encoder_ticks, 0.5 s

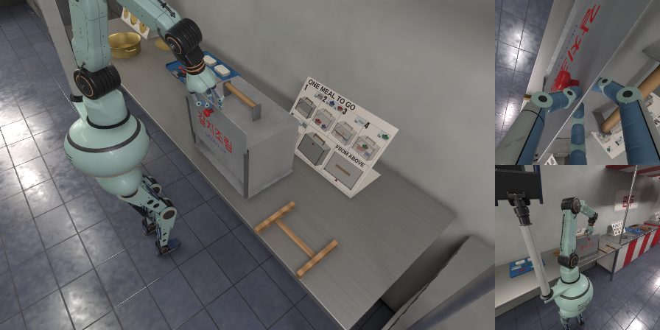R joints 67 8 104 20 62 -74, 239 -390 326, 25 1 -97, 97 -2 25, 19, tips 0 -2 145, 20 13 149, -22 14 150. Torso joints 317. Base. Camera -165 -1133 938, 41 54 -73, 80 -59 1
2812,2142,3233,2272,2752,1203,19,0,-2,145,20,13,149,-22,14,150,317,0,0,2048

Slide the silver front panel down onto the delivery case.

2811,2149,3250,2277,2729,1195,20,0,7,140,21,7,148,-23,9,149,317,0,0,2048
